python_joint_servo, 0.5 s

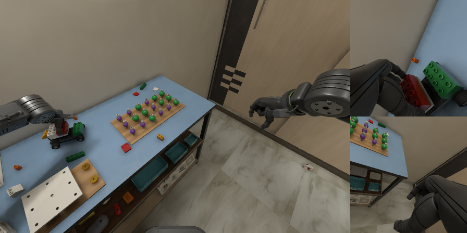R joints 119 82 -107 134 75 -69 46, 432 -271 198, 0 -1 -100, 98 17 -1, 30, tips 13 10 105, 12 69 105, 5 36 63, -8 34 55, -18 33 50. L joints 105 78 -119 102 50 -64 57, 506 493 76, -11 23 -97, -91 -42 0, 40, tips 12 -3 105, 12 -73 105, 5 -37 53, -8 -36 47, -19 -35 43. Torso joints 634. Base. Head 0 46. Camera 133 0 526, 70 0 -72, 0 -100 0
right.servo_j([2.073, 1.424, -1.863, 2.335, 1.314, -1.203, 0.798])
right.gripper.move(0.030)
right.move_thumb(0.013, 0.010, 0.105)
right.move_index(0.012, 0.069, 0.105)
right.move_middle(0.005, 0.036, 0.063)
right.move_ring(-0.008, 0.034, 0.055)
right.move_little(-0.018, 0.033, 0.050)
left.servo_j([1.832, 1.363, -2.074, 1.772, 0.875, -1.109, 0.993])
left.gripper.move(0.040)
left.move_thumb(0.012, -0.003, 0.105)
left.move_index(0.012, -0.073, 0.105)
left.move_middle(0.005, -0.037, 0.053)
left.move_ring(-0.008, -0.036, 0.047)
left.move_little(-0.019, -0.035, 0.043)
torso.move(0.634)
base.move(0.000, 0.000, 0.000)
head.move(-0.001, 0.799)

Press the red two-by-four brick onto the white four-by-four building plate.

right.servo_j([2.072, 1.420, -1.864, 2.333, 1.314, -1.203, 0.798])
right.move_thumb(0.012, 0.010, 0.104)
left.servo_j([1.822, 1.356, -2.078, 1.765, 0.871, -1.100, 1.003])
left.gripper.move(0.025)
left.move_thumb(0.015, -0.040, 0.098)
left.move_index(0.016, -0.036, 0.096)
left.move_little(-0.018, -0.035, 0.043)
